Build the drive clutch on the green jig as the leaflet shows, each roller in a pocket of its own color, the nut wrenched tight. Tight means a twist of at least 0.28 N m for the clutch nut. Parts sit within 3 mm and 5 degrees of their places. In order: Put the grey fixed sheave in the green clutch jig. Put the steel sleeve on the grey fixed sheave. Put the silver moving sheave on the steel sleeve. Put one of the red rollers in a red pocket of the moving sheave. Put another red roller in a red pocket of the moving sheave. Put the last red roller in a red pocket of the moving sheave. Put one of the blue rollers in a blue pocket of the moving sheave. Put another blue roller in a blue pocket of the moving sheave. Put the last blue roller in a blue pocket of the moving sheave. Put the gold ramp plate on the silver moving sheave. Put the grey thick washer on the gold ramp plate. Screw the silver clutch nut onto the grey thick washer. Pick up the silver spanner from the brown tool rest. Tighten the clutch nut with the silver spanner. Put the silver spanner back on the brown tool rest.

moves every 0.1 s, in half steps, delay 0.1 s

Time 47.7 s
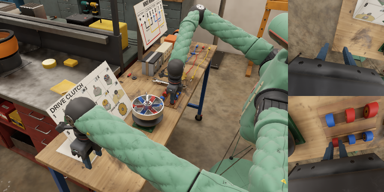C538 R539694490499600499543501590017e586608604 L457654363501600500542499591046e565617299

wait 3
R502474501
R502448501500502500500
R501420498500510500500
R496406494500516500500e509454486
R484400479500522500500e499448469
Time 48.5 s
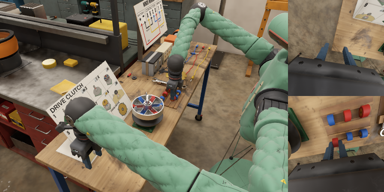C538 R538685490499600499546501589017e588604604 L457654363501600500542499591046e565617299

R470410461500524500500e484454450
R459434443500524500500e466470433
R450454429500522500500e454478420
R443470420499522502500e445488411
R441476419499522502500e445492407
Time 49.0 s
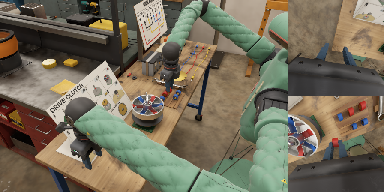C538 R530666478500600500563500578017e585592591 L457654363501600500542499591046e565616299

R443478420499520502500e447498406
R444480422499520502500e450502405
R441488419499520502500e452506401
R446500428499520502500
R464520450499518502500
